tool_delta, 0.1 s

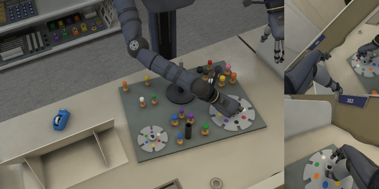R 287 988 707, 33 87 38, 76 0 -65, 24, tips 15 19 125, 15 74 125, 6 43 74, -10 41 66, -22 39 59. L 405 743 784, 0 100 0, -21 0 98, 96, tips 15 12 123, 21 -106 124, 4 -106 125, -13 -107 122, -28 -104 102. Camera 1045, -8 77 63, 99 10 0

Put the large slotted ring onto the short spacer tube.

R493499513500500500504t500497500i500503501m500500500r500500500l500500500 L500500500
